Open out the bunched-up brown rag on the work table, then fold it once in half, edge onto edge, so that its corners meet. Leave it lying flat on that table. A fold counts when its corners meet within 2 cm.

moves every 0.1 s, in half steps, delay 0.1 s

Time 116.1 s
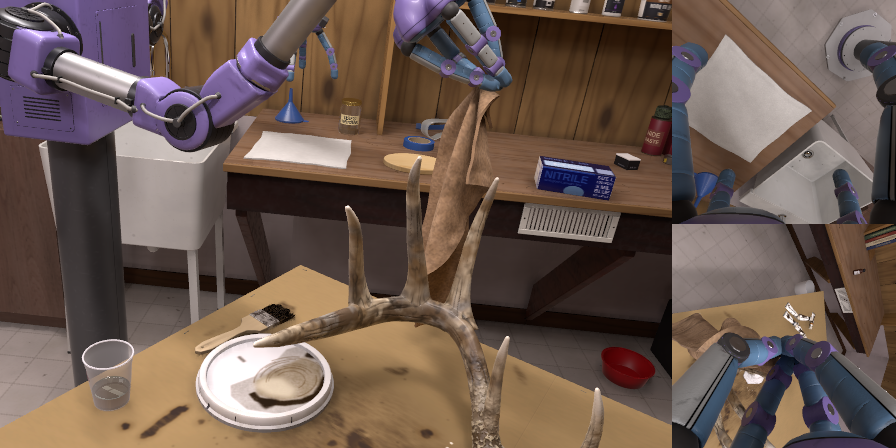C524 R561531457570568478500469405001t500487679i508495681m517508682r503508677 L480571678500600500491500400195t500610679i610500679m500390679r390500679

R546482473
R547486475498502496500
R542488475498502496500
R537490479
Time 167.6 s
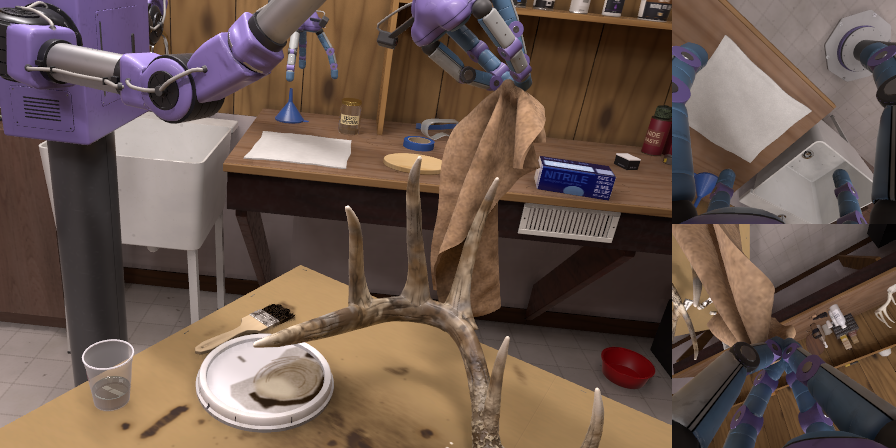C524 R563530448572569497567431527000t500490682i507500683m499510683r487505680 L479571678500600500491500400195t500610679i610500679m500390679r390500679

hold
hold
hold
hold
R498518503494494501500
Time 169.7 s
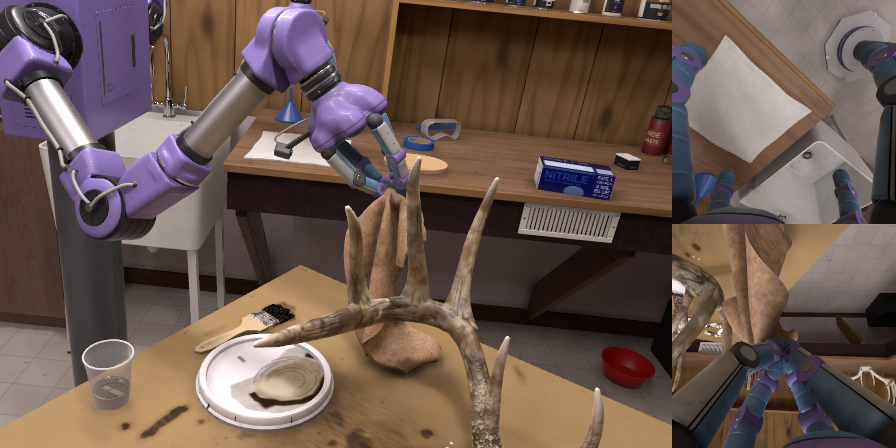C524 R528580463562578490560461569000t500490682i507500683m498509683r486504681 L479571678500600500491500400195t500610679i610500679m500390679r390500679

R442566527487484513500
R440566526487484513500
R443566525487486513500r544496467
R442564524487486513500
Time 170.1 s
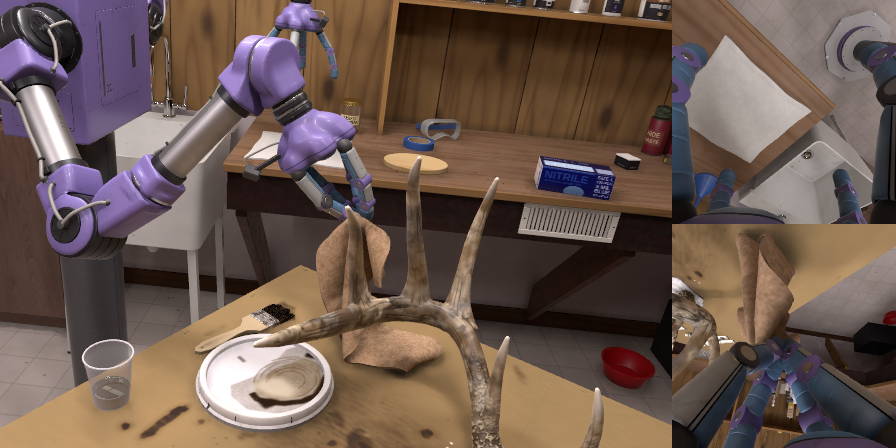C524 R515594469557581488555473579000t500490682i507500683m498509683r486504681 L480571678500600500491500400195t500610679i610500679m500390679r390500679

R442564524486486515500
R443564525487486513500
R444564524487486513500
R444562521489486514500
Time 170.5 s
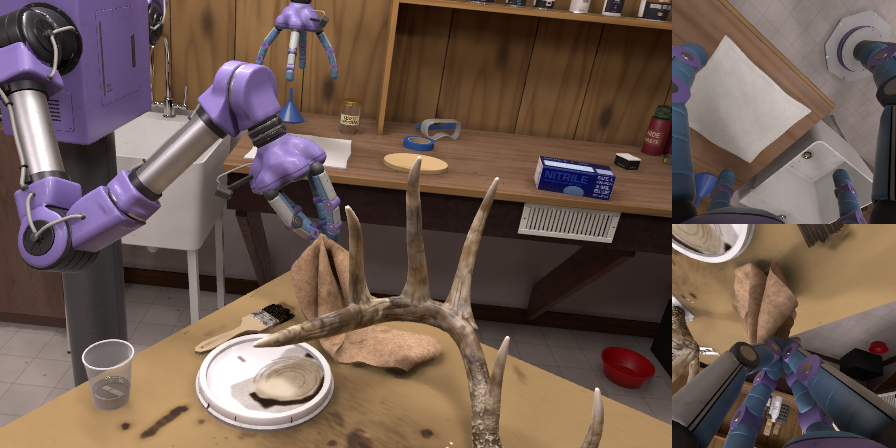C524 R502608474552584485548486587000t500490682i507500683m498509683r486504681 L480571678500600500491500400195t500610679i610500679m500390679r390500679

R444558521491486513500
R445558519491486513500
R443556518491486513500
R443556518491486513500
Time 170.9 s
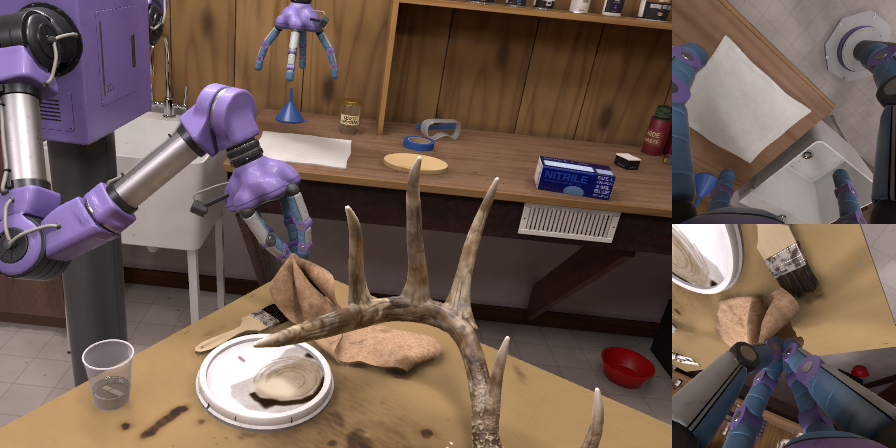C524 R490621478546587483540497592000t500490682i507500683m498509683r486504681 L479571678500600500491500400195t500610679i610500679m500390679r390500679

R446556517491486513500
R453554517491486513500
R463548517492488512500
R474540514495490508500
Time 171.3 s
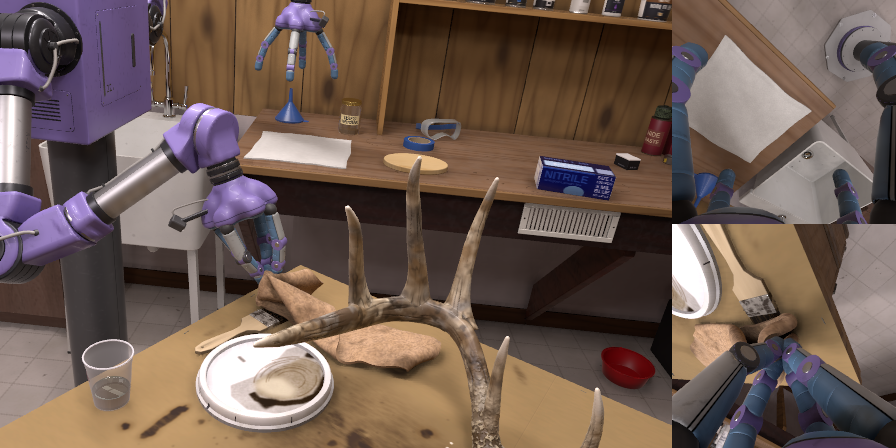C524 R479632482540590481530507595000t500490682i507500683m498509683r486504681 L479571678500600500491500400195t500610679i610500679m500390679r390500679

R481532511494492506500
R488518507
R496506502499498502500
hold
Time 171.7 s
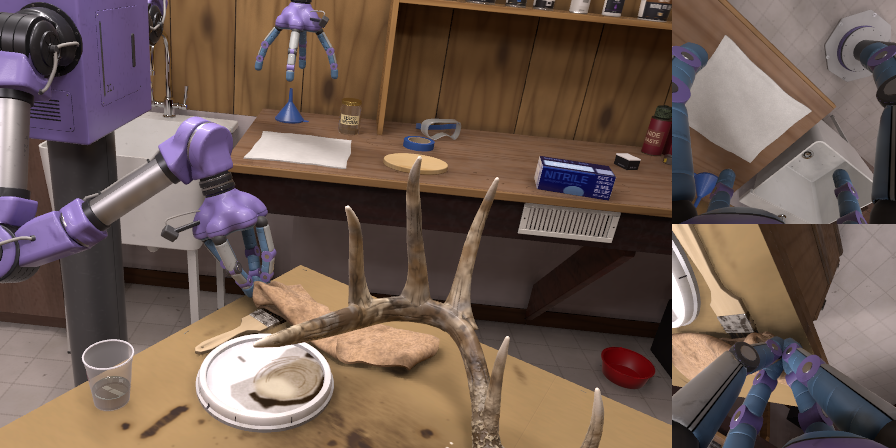C524 R475638484538590480525511596000t500490682i507500683m498509683r486504681 L479571678500600500491500400195t500610679i610500679m500390679r390500679

hold
hold
Rt500533477i454500467m502455466r543496468
R500498500t500521485i467500478m502468477r531496478
Rt500500493i497500492m502497493r504496493
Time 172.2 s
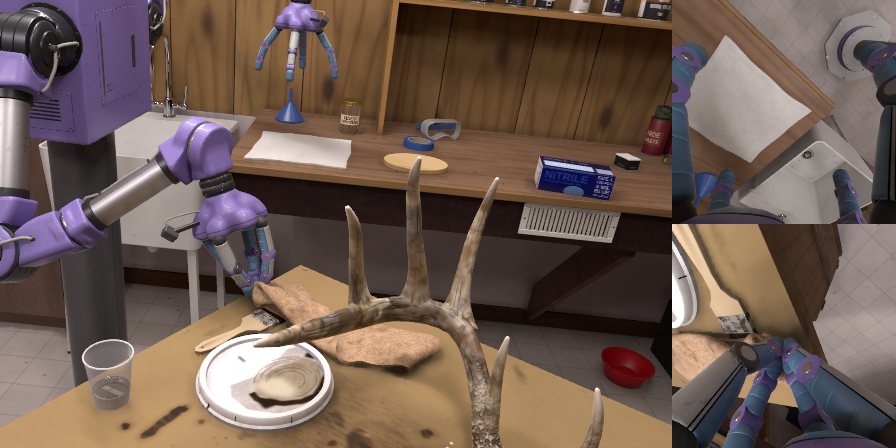C524 R476638484538591480525511596000t500489682i507500683m498509683r486504681 L479571678500600500491500400195t500610679i610500679m500390679r390500679

R500496500t500484497i519500496m502518496r484496499
Rt500482499i522501499m502523498r483496499
R500496500t500480500i524501502m501520499r482497500
Rt500491500i512500500m500511500r492499500
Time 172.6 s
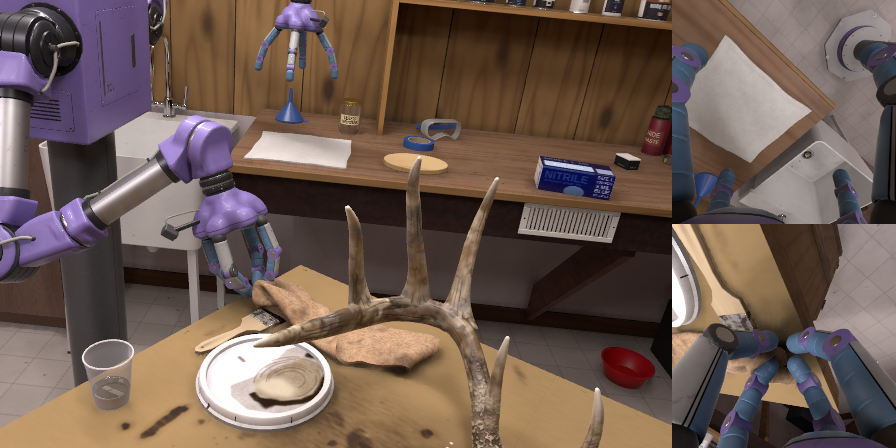C524 R476637484538591480525511596036t500471679i526500680m500527679r471500679 L479571678500600500491500400195t500610679i610500679m500390679r390500679

R500500500t500498499m500503500r498500500
Rt500503500
Rr502501500
hold
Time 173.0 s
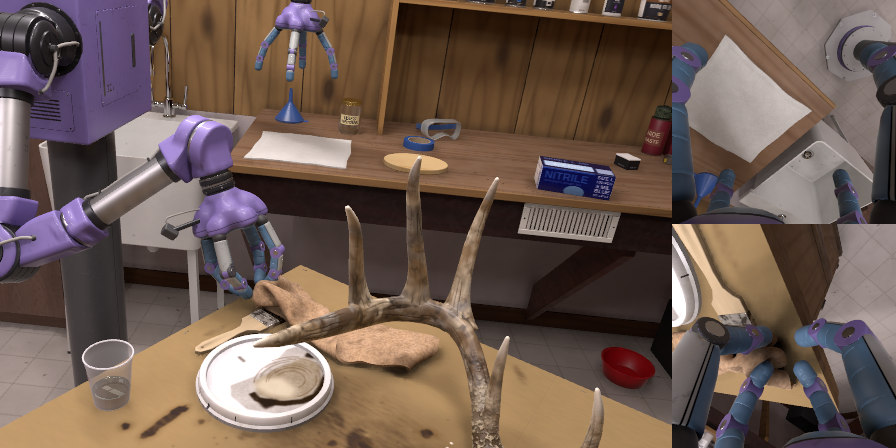C524 R476637484538591480525511596041t500470679i530500678m500530679r469500678 L479571678500600500491500400195t500610679i610500679m500390679r390500679

R500496500t500493500i507500500m500506500r494500500
R499480502t500481500i519500500m500518500r481500500
R497464501t500471500i530500500m500530500r470500500
R497452501t500464500i537500500m500537500r463500500
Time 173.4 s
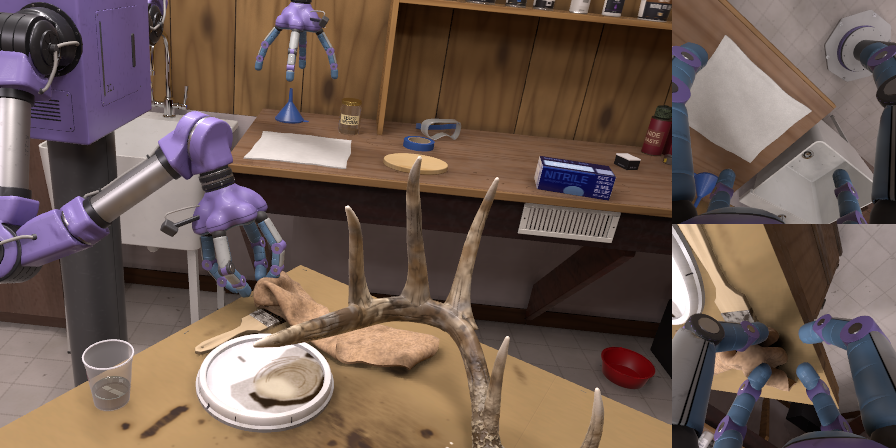C524 R475633484538590480525511596071t500453679i545500679m500544679r455500678 L479571678500600500491500400195t500610679i610500679m500390679r390500679

R500446496500496500500t500463500i540500500m500540500r460500500
R509444479498486503500t500468500i534500500m500534500r466500500
R518448461495478508500
R525454450493472510500m500510499
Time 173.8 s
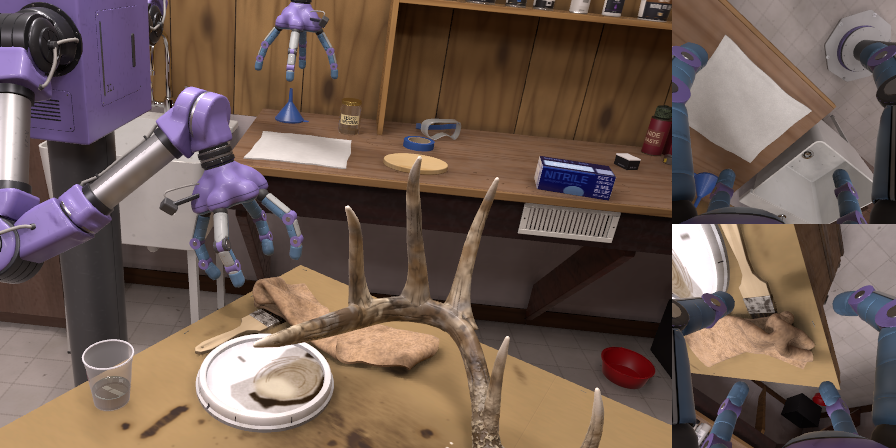C524 R477622480537591482516513598154t500413679i587500679m500587680r413500679 L479571678500600500491500400195t500610679i610500679m500390679r390500679

R528456449493468507500
R528458446493468507500i501500500
R528458446493468507500
R529458447493470507500
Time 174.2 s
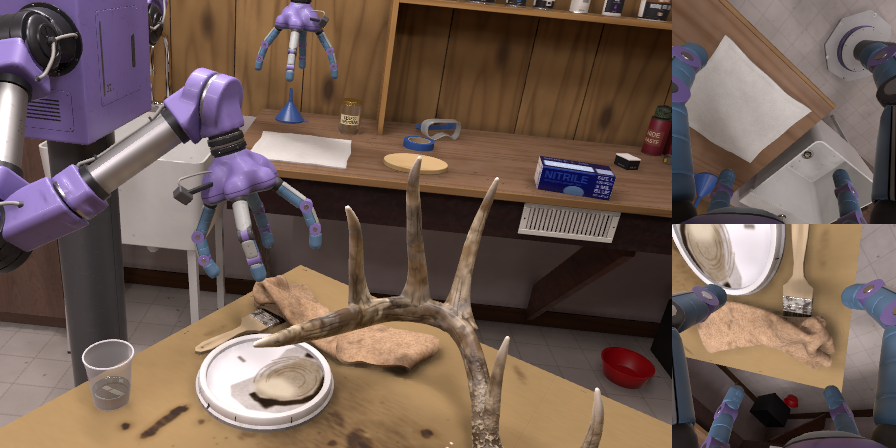C524 R483613469535593485491519598159t500410679i590500679m500589679r410500679 L480571678500600500491500400195t500610679i610500679m500390679r390500679

R526458448491470506500
R525460450491470506500
R526464452493472507500
R522472462494478506500
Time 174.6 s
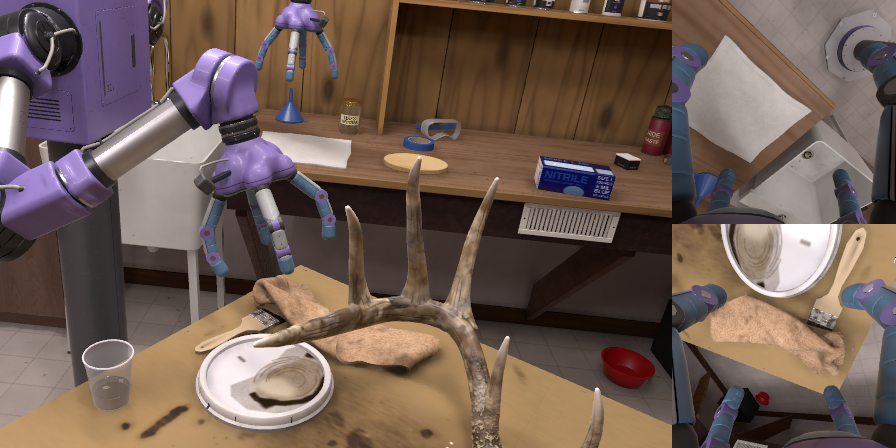C524 R488604458533594488469523592159t500410679i590500679m500589679r410500679 L479571678500600500491500400195t500610679i610500679m500390679r390500679

R515480474496486502500
R506490487497494501500
hold
hold
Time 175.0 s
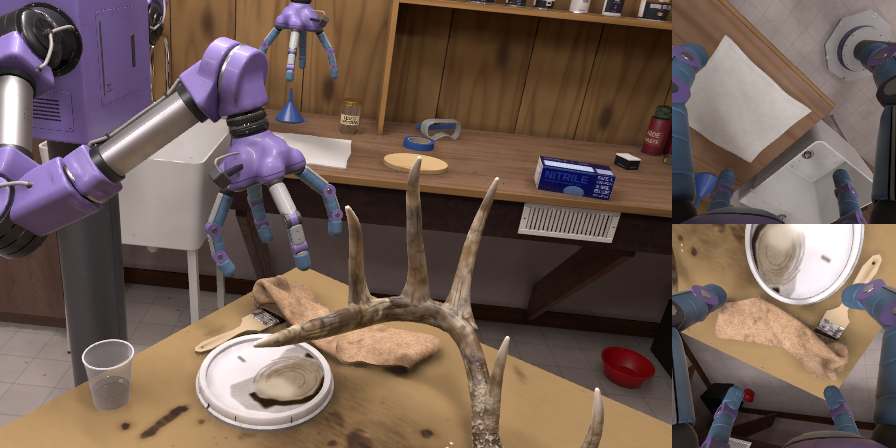C524 R490601454532594489462524589159t500410679i590500679m500589679r410500679 L480571678500600500491500400195t500610679i610500679m500390679r390500679

hold
R505510518499496497500t500507500i494500500m500494500r506500500
R513522535498492496500t500513500i488500500m500488500r512500500
R520534554499490494500m500488500r512500500
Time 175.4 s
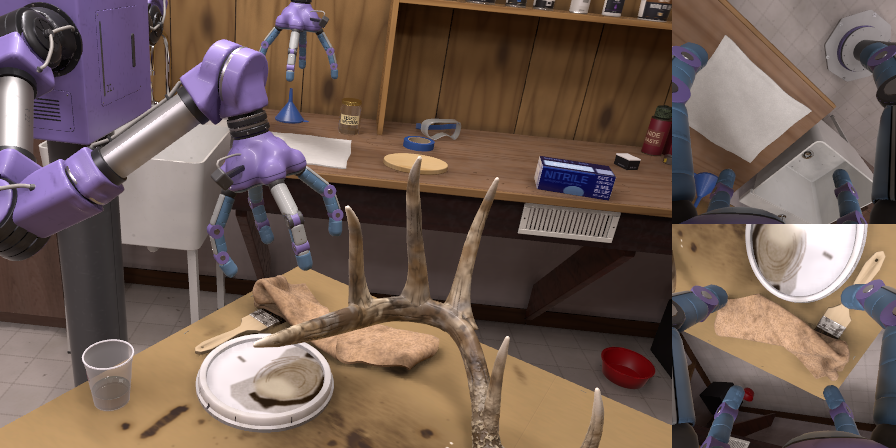C524 R491604458534594489460525588149t500416679i585500679m500585679r415500679 L479571678500600500491500400195t500610679i610500679m500390679r390500679

R524540566498488492500i488500500m500488500r512500500
R525544571498486492500t500503500i488500500m500488500r512500500
R526546574498484492500t500503500i488500500m500488500r512500500
R528548575498484492500t500505500i488500500m500488500r512500500
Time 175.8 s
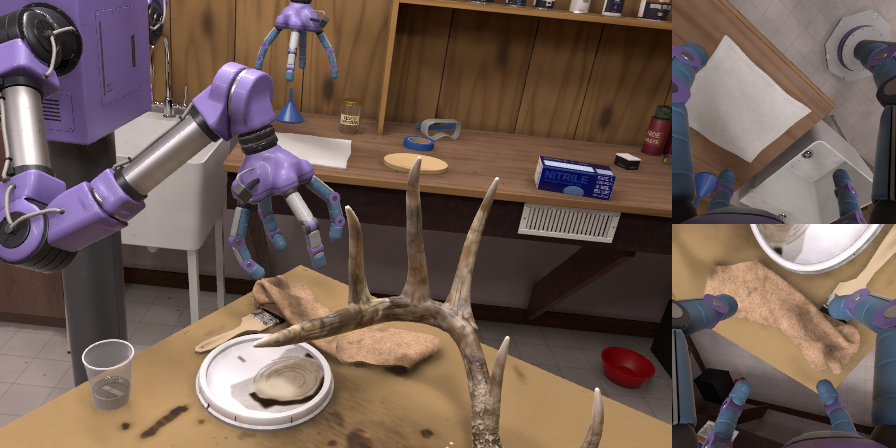C524 R497613473540591492452528583126t500424679i571500679m500570679r430500679 L479571678500600500491500400195t500610679i610500679m500390679r390500679

R528548575498484492500t500507500i488500500m500488500r512500500
R526548570498486492500t500511500i488500500m500488500r512500500
R523550560498488492500t500511500i488500500m500488500r512500500
R516548541499492494500t500512500i488500500m500488500r512500500
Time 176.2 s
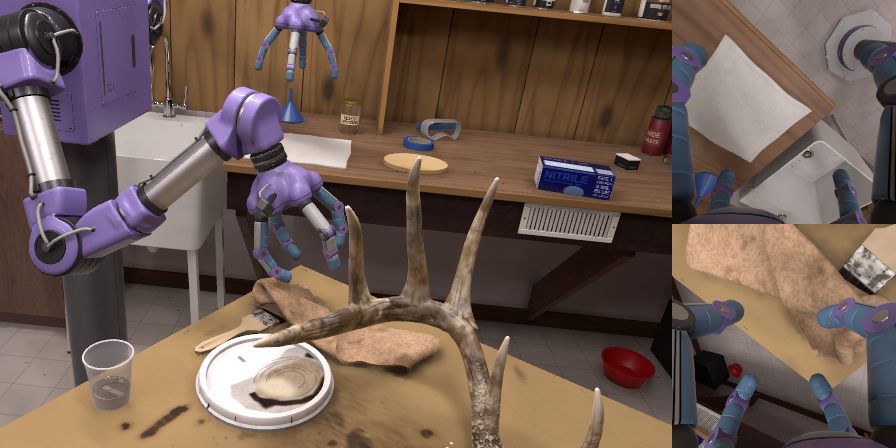C524 R503623487545589495445532577102t500435679i557500679m500556679r443500679 L479571678500600500491500400195t500610679i610500679m500390679r390500679

R512544522499496497500t500512500i488500500m500488500r512500500
R507538507t500513500i488500500m500488500r512500500
R503534502t500513500i495500500m500495500r505500500
R502530501t500513500i494500500m500495500r505500500
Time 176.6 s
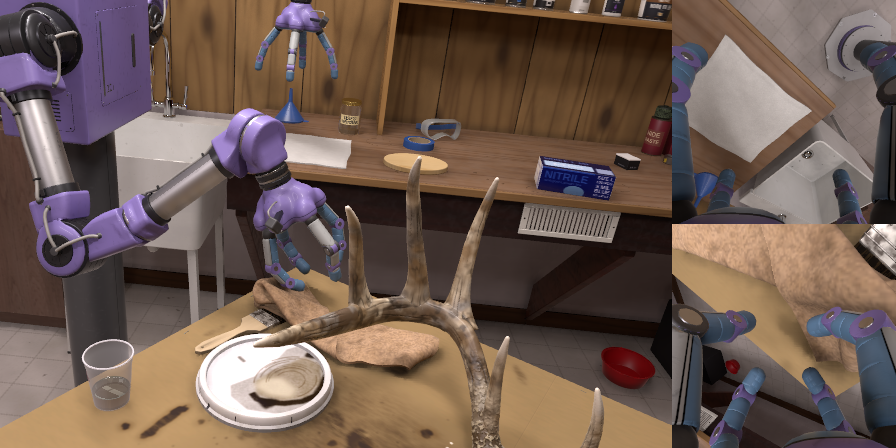C524 R505632490546589496444533576073t500450679i544500679m500543679r456500679 L479571678500600500491500400195t500610679i610500679m500390679r390500679

R503530499t500504498i493500498m500494498r506500498
R503528499t500510496i480500494m500480494r519500494
R503526499t500504499i495500499m500495499r505500499
R503516499t500511498i490500497m500490497r510500497
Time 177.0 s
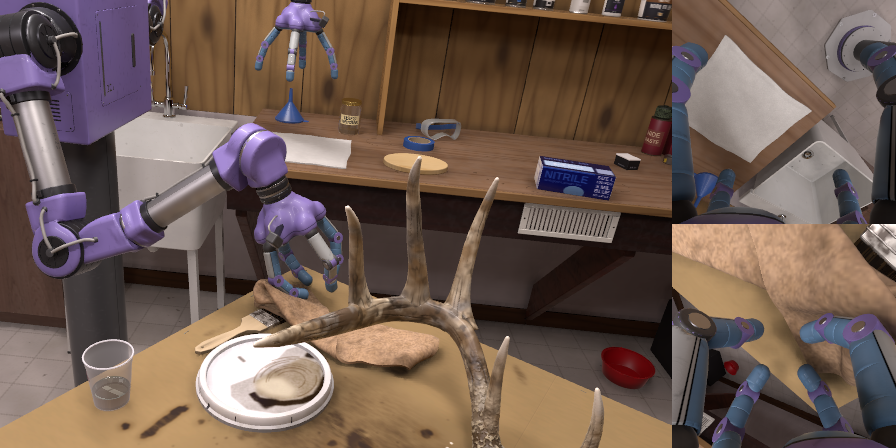C524 R505638490546589496444533576050t500461677i531500676m500531675r469500675 L479571678500600500491500400195t500610679i610500679m500390679r390500679

Rt500498502i510500503m500510503r491500503
Ri510500503m500509503r492500503
Ri513500504
Rt500498501i512500503m500508502
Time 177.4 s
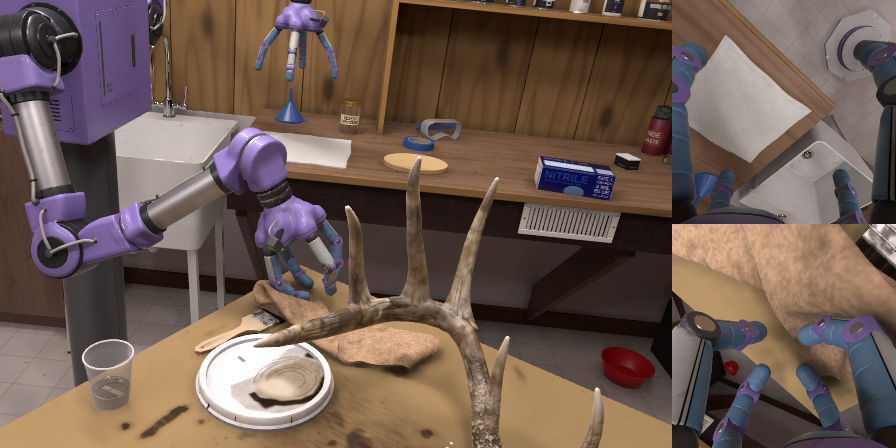C524 R506638490547588496445533576056t500460678i536500677m500536677r461500679 L479571678500600500491500400195t500610679i610500679m500390679r390500679

Ri508500503m500505502r501500500
R498504499t500504500i500500502m500499502r505500500
R496506500t500505500
R496506500t500505500i498500501m500498501r505500500
R496506500t500505500i497501501m500497501r505500500
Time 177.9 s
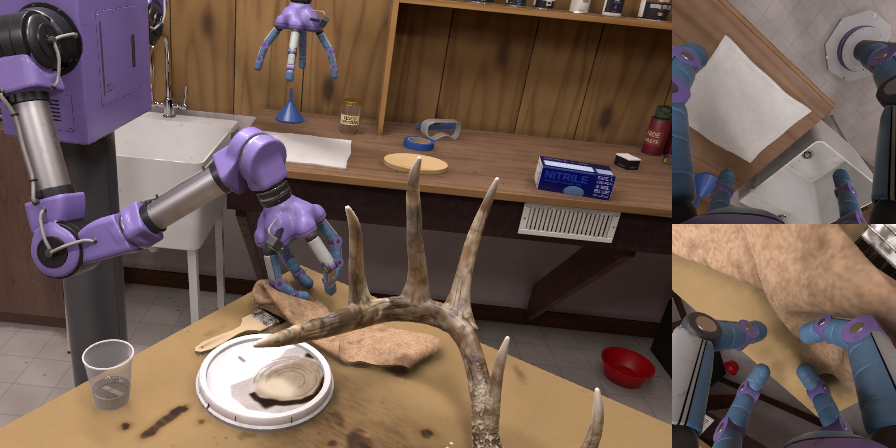C524 R505638490547588496445533576051t500463679i534499678m499534678r464500679 L479571678500600500490500400195t500610679i610500679m500390679r390500679

R496506500t500505500i497501501m501497501r505500500
R496506500t500505500i497501501m501497501r505500500
R497508501t500505500i497501501m501496500r505500500
R497508501t500505500i497501501m501496500r505500500
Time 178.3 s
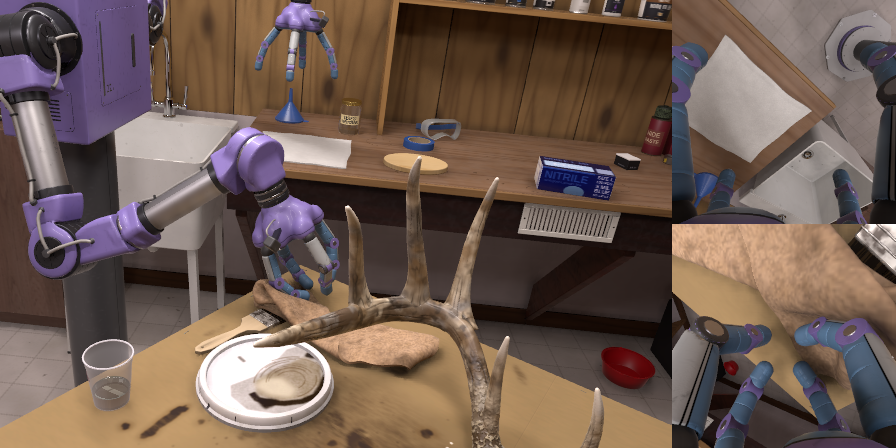C524 R504638490547588496445533576040t500469679i529499678m499529678r469500679 L479571678500600500491500400195t500610679i610500679m500390679r390500679

R496508500t500505500i497501501m501496501r505500500
R496506500t500505500i497502501m501497501r506500500
R494506501t500505500i497502501m501497501r506500500
Rt500505500i497502501m501496501r506500500
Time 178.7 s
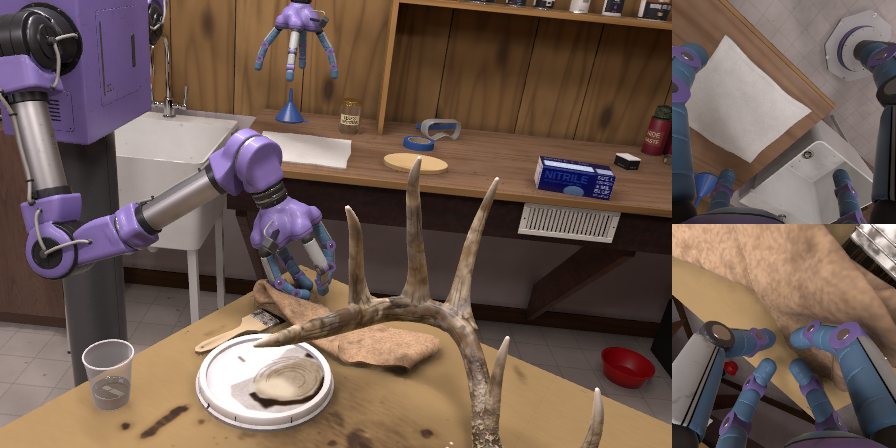C524 R503639491547588496445533576028t500475679i524498678m499523678r475500679 L479571678500600500491500400195t500610679i610500679m500390679r390500679

R497508501t500505500i497502501m501496501r506500500
R496508500t500505500i497502501m502496501r506500500
Rt500505500i497502501m502496501r506500500
R496506500t500505500i497502501m502496500r506500499
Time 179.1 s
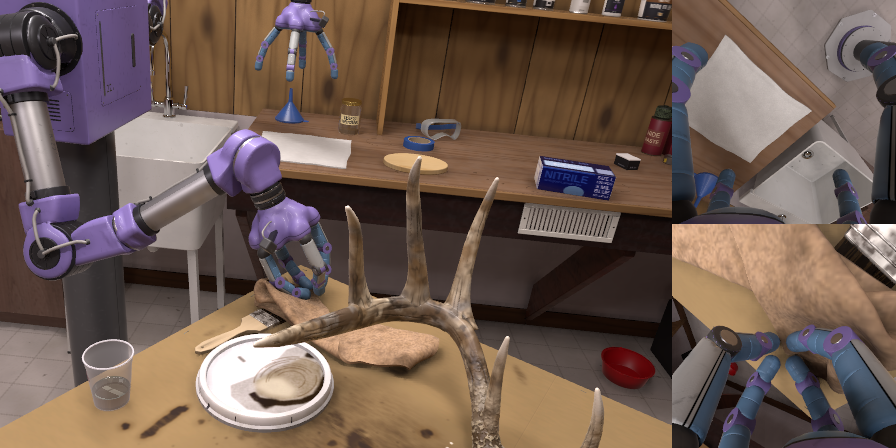C524 R503639491547588495445533576016t500481679i518498678m498517678r482500680 L479571678500600500491500400195t500610679i610500679m500390679r390500679

R494508501t500505500i497502501m502496500r507500499
Rt500505500i496502501m502496500r506500499
R497508501t500505500i496503501m502496501r506500500
R496508500t500505499i496503500m502496500r506500499
